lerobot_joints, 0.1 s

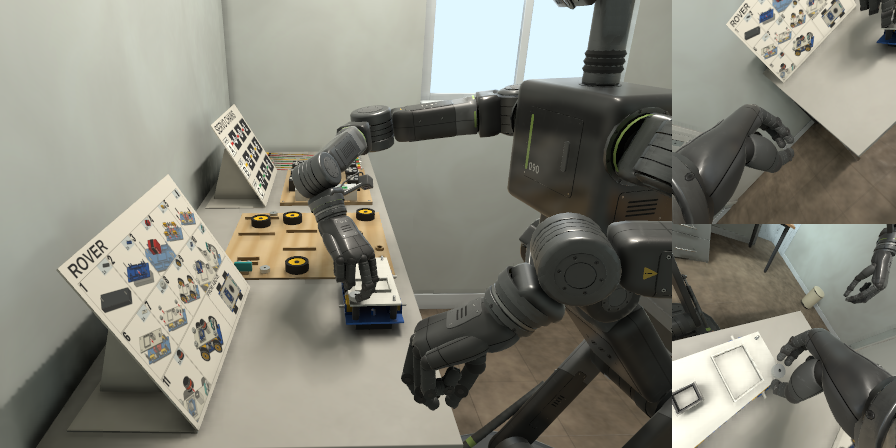R joints 82 21 -91 79 115 -65 -63, 444 17 92, -1 0 -100, -38 92 0, 30, tips 15 24 124, 24 69 125, 6 69 125, -10 40 66, -22 39 59. L joints 116 85 -120 111 90 -47 0, 429 382 151, 0 0 -100, -91 42 0, 5, tips 15 -37 124, 24 -56 125, 6 -57 125, -10 -40 66, -22 -39 60. Torso joints 337. Base. Camera 641 809 551, -18 -91 -38, -98 20 0
{"right_j1.pos": 82.1, "right_j2.pos": 20.8, "right_j3.pos": -91.0, "right_j4.pos": 79.0, "right_j5.pos": 115.4, "right_j6.pos": -64.7, "right_j7.pos": -62.7, "right_grip.pos": 32, "right_thumb_x.pos": 15.2, "right_thumb_y.pos": 23.9, "right_thumb_z.pos": 124.4, "right_index_x.pos": 23.6, "right_index_y.pos": 69.5, "right_index_z.pos": 125.4, "right_middle_x.pos": 5.8, "right_middle_y.pos": 69.3, "right_middle_z.pos": 124.9, "right_ring_x.pos": -9.9, "right_ring_y.pos": 40.0, "right_ring_z.pos": 66.2, "right_little_x.pos": -21.7, "right_little_y.pos": 39.3, "right_little_z.pos": 59.3, "left_j1.pos": 116.0, "left_j2.pos": 85.3, "left_j3.pos": -120.3, "left_j4.pos": 110.8, "left_j5.pos": 90.1, "left_j6.pos": -47.5, "left_j7.pos": 0.1, "left_grip.pos": 5, "left_thumb_x.pos": 15.2, "left_thumb_y.pos": -36.7, "left_thumb_z.pos": 123.9, "left_index_x.pos": 23.9, "left_index_y.pos": -56.5, "left_index_z.pos": 125.4, "left_middle_x.pos": 6.3, "left_middle_y.pos": -57.2, "left_middle_z.pos": 124.8, "left_ring_x.pos": -10.0, "left_ring_y.pos": -40.2, "left_ring_z.pos": 65.8, "left_little_x.pos": -21.6, "left_little_y.pos": -39.1, "left_little_z.pos": 60.0, "t1.pos": 336.6, "forward.pos": 0.0, "left.pos": 0.0, "turn_left.pos": 0.0}

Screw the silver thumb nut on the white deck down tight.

{"right_j1.pos": 81.3, "right_j2.pos": 9.4, "right_j3.pos": -88.3, "right_j4.pos": 61.4, "right_j5.pos": 118.5, "right_j6.pos": -88.0, "right_j7.pos": -94.8, "right_grip.pos": 32, "right_thumb_x.pos": 15.3, "right_thumb_y.pos": 23.2, "right_thumb_z.pos": 124.4, "right_index_x.pos": 23.6, "right_index_y.pos": 69.5, "right_index_z.pos": 125.4, "right_middle_x.pos": 5.8, "right_middle_y.pos": 69.4, "right_middle_z.pos": 124.9, "right_ring_x.pos": -10.0, "right_ring_y.pos": 39.9, "right_ring_z.pos": 66.2, "right_little_x.pos": -21.1, "right_little_y.pos": 39.1, "right_little_z.pos": 58.5, "left_j1.pos": 116.0, "left_j2.pos": 85.3, "left_j3.pos": -120.3, "left_j4.pos": 110.8, "left_j5.pos": 90.1, "left_j6.pos": -47.5, "left_j7.pos": 0.1, "left_grip.pos": 5, "left_thumb_x.pos": 15.2, "left_thumb_y.pos": -36.0, "left_thumb_z.pos": 124.2, "left_index_x.pos": 23.8, "left_index_y.pos": -56.0, "left_index_z.pos": 125.0, "left_middle_x.pos": 5.6, "left_middle_y.pos": -56.6, "left_middle_z.pos": 125.1, "left_ring_x.pos": -10.1, "left_ring_y.pos": -40.0, "left_ring_z.pos": 66.2, "left_little_x.pos": -21.4, "left_little_y.pos": -39.2, "left_little_z.pos": 60.0, "t1.pos": 336.6, "forward.pos": 0.0, "left.pos": 0.0, "turn_left.pos": 0.0}
